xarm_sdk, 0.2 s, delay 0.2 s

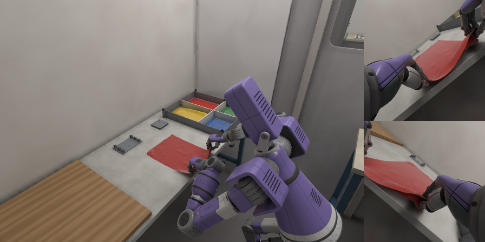R 481 -193 846, 29 6 -96, 94 18 29, 0, tips 16 43 123, 21 55 125, 4 50 125, -13 48 121. L 459 23 844, 30 -6 -95, -94 18 -30, 0, tips 13 -41 125, 20 -50 125, 4 -51 126, -13 -47 121. Base. Camera -65 814 1760, 52 -68 -52, -80 -60 -2
right.set_servo_cartesian([481.4, -193.3, 845.6, 163.1, 0.0, 101.1])
right.set_gripper_position(0)
right.move_thumb(15.9, 43.5, 122.6)
right.move_index(20.8, 55.3, 125.1)
right.move_middle(4.1, 49.7, 125.4)
right.move_ring(-12.5, 47.6, 121.4)
left.set_servo_cartesian([458.8, 23.0, 843.7, -162.4, 0.0, -100.9])
left.set_gripper_position(0)
left.move_thumb(13.3, -41.1, 124.7)
left.move_index(20.0, -50.1, 125.5)
left.move_middle(4.0, -50.7, 126.3)
left.move_ring(-12.5, -46.6, 121.2)
base.move(0.0, 0.0, 0.0)

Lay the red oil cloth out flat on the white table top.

right.set_servo_cartesian([476.7, -194.6, 842.3, 163.6, 0.1, 101.1])
right.move_thumb(17.4, 57.7, 116.6)
right.move_index(20.2, 44.9, 120.8)
right.move_middle(4.8, 45.0, 122.7)
left.set_servo_cartesian([451.0, 21.7, 839.8, -162.6, 0.0, -100.9])
left.move_thumb(17.2, -63.4, 115.9)
left.move_index(19.5, -36.5, 120.0)
left.move_middle(4.7, -42.7, 122.3)
left.move_ring(-12.5, -46.5, 121.2)
base.move(0.1, 0.1, 0.0)
